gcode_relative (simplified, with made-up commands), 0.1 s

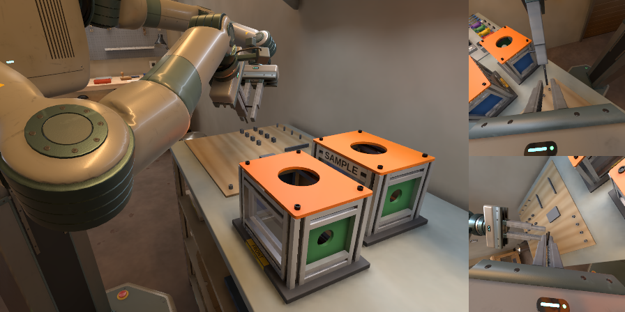R 464 256 241, 0 71 -71, 0 -71 -71, 4. L 462 314 209, 0 -71 -71, -100 0 0, 20. Base. Camera 671 -416 422, -30 86 -41, 95 32 -3

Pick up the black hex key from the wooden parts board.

T1 G91 G1 X2.0 Y-6.7 Z6.9 A-2.1 B0.0 C3.2 S0.0
T2 G91 G1 X0.7 Y12.4 Z12.0
